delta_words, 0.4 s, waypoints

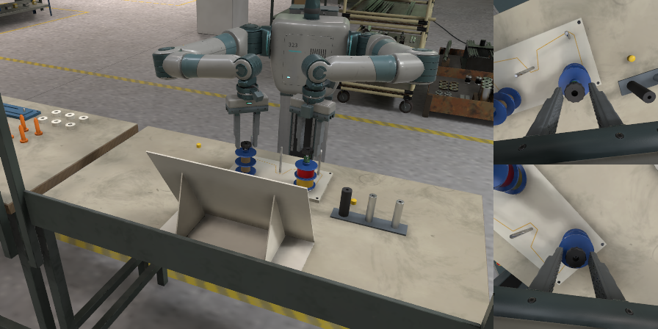R 12 659 1335, 0 100 0, -97 0 -25, 47. L 206 635 1253, 0 100 0, 83 0 -56, 47. Base. Camera 787, 1 48 88, 100 -2 0

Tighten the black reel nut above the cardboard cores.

R away 1 cw 7 close 20 L right 0 ccw 57 B500500500
